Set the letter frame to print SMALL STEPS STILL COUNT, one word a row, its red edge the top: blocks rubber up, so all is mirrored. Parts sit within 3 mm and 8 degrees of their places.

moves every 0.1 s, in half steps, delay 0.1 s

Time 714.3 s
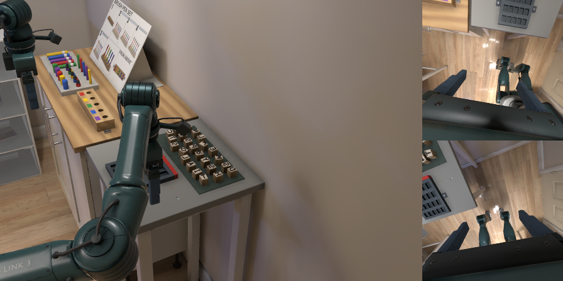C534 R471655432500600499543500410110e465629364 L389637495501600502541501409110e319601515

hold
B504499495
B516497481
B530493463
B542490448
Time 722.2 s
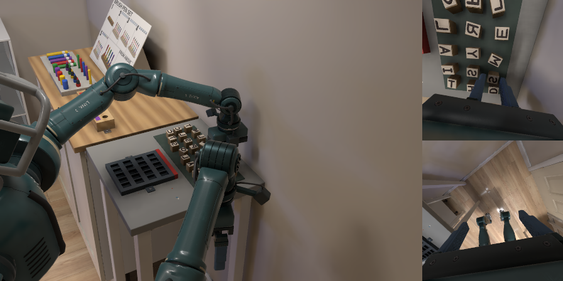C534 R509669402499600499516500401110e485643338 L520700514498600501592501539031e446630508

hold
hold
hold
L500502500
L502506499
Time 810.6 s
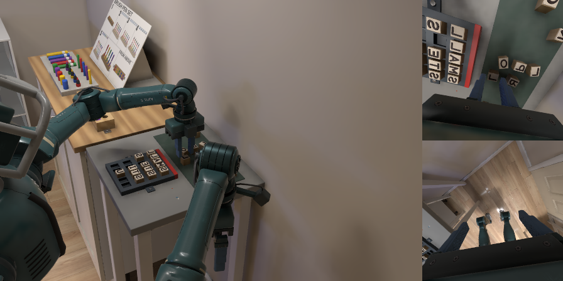C534 R509669402499600499516500401110e485643338 L489698522499600501584501554031e415663534

L500526500
L502522499
hold
L500504500
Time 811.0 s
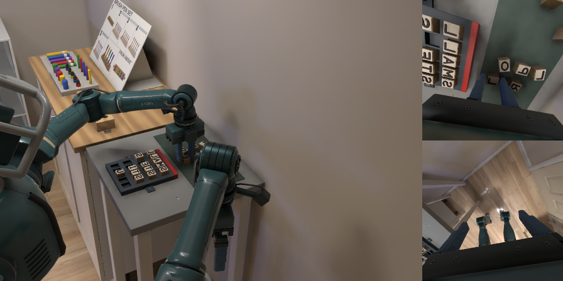C534 R509669402499600499516500401110e485643338 L489704523498600501584501554031e414664534

hold
hold
L500500500500500500483
hold
hold
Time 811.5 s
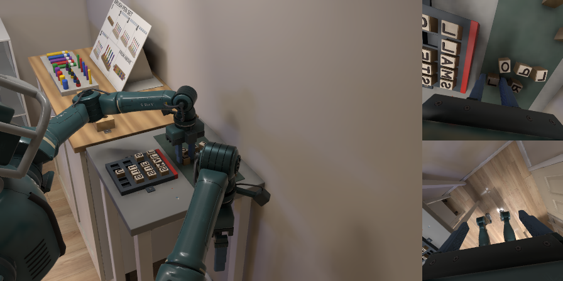C534 R509669402499600499516500401110e485643338 L489704523498600501584501554024e414664534

hold
L500496500
L500478500
L497458500
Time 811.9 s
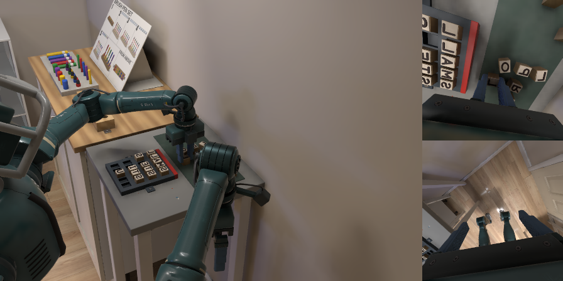C534 R509669402499600499516500401110e485643338 L489703523498600501584501554023e415664534

L479454495
L456462490501502502500
L428474483500504500500
L409486477
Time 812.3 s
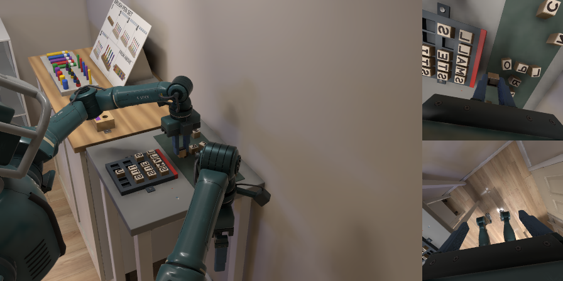C534 R509669402499600499516500401110e485643338 L482694521499600502585500553023e408661536

L398494472498504501500
L398498472
L400500474500504503500
L409502477
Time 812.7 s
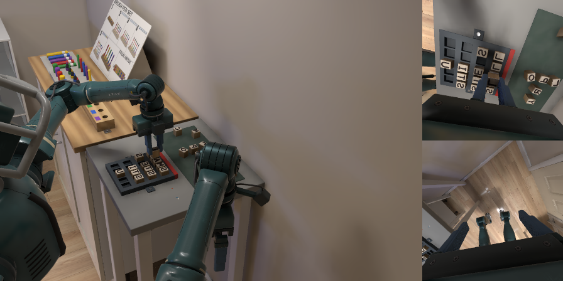C534 R509669402499600499516500401110e485643338 L460693515499600502586500551023e387658537

L433508482498502501500
L459514491
L480522497
L494522499
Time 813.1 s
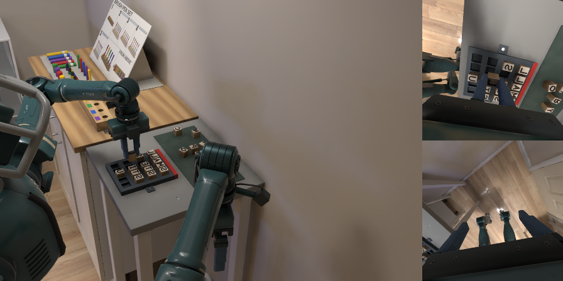C534 R509669402499600499516500401110e485643338 L447695512499600501587501550023e375655535

L499514498
hold
hold
hold
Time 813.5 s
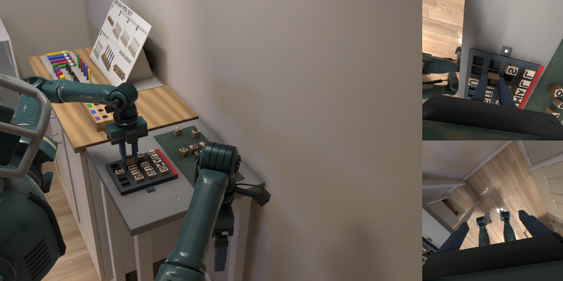C534 R509669402499600499516500401110e485643338 L447697512498600501587501550023e375655535

L500510500
L498518501500502500500
L498518501
L500514500
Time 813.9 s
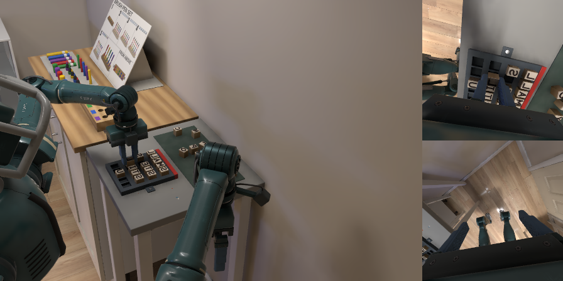C534 R509669402499600499516500401110e485643338 L447700512498600501587501549023e374655535

L500514500
L500514500
L499512498
L500508497
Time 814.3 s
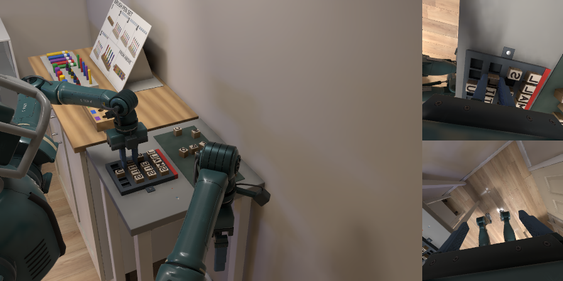C534 R509669402499600499516500401110e485643338 L447703512498600501587501549023e374654535

hold
hold
L500502500500500500515
L500502500500500500508
L500502500
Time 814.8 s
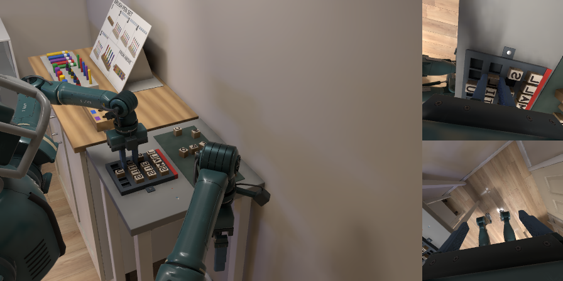C534 R509669402499600499516500401110e485643338 L447703512499600502587500549031e374654535

hold
L500492500
L500478500
L510470507500506500500
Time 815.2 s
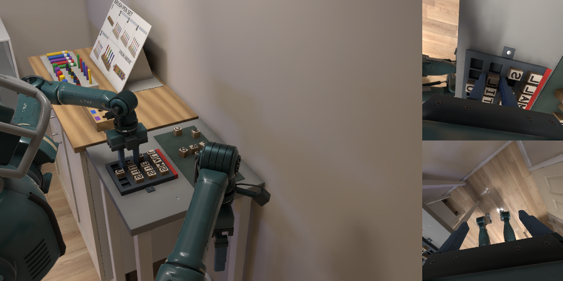C534 R509669402499600499516500401110e485643338 L447702512498600502587501549031e374654535

L527472517500514500500
L550478528500528500500
L573484539500544500500
L583494543500552500500
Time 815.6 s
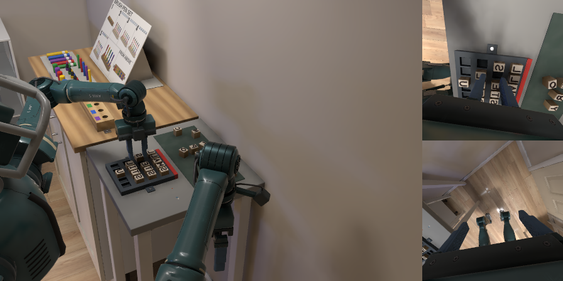C534 R509669402499600499516500401110e485643338 L455696516499600502594501534031e380656536

L587500545500554500500
L587502548500556500500e583514499
L590500549502556499500e581508493
L590500549502556499500
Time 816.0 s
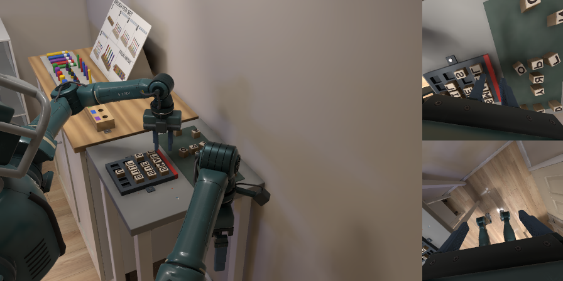C534 R509669402499600499516499401110e485643338 L476696527499600501599501488031e403661536

L590502549502556499500
L587500548502556499500
L584500545503554498500
L571500537503546498500
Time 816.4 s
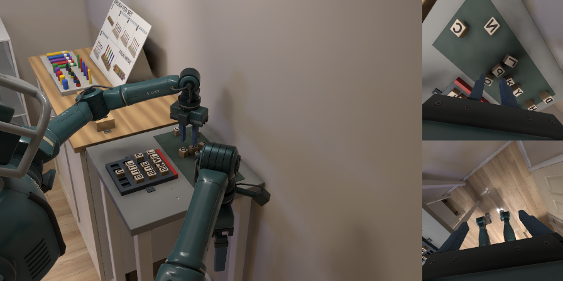C534 R509669402499600499516499401110e485643338 L494696537500600501585501448031e422662531

L548504525502532499500
L525508514502518499500
L510510507
hold
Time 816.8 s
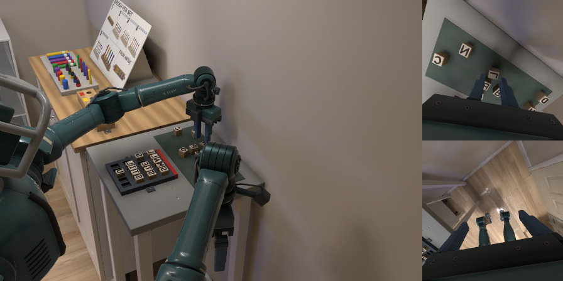C534 R509669402499600499516499401110e485643338 L500697541500600501576501435031e430661527

L501504502
hold
hold
hold
L502512499500502500500
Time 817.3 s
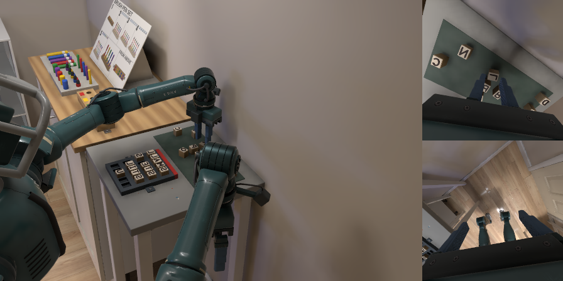C534 R509669402499600499516500401110e485643338 L501698541501600502576501435031e430661527

L502524499500504500500
L502528499
L500524500
L500514500
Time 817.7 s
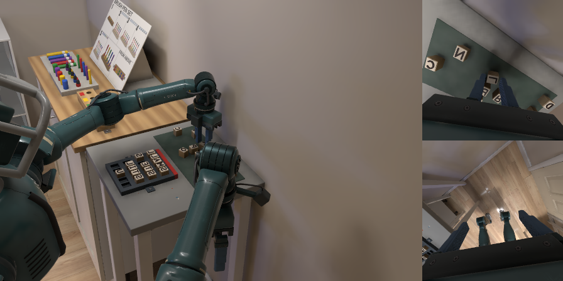C534 R509669402499600499516500401110e485643338 L501703541501600502575501434031e429663528

hold
hold
hold
L500500500500500500483
hold
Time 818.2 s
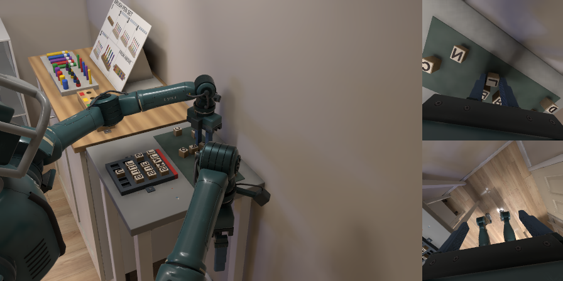C534 R509669402499600499516500401110e485643338 L501704541501600502575501434026e429663528

hold
hold
L500488500
L500468500
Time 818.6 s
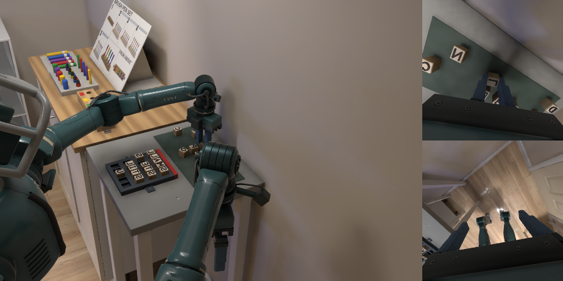C534 R509669402499600499516500401110e485643338 L501703541501600502575501434023e429663528

L493454497500490500500
L484454495500472500500
L472466488500446500500
L461482484500416500500
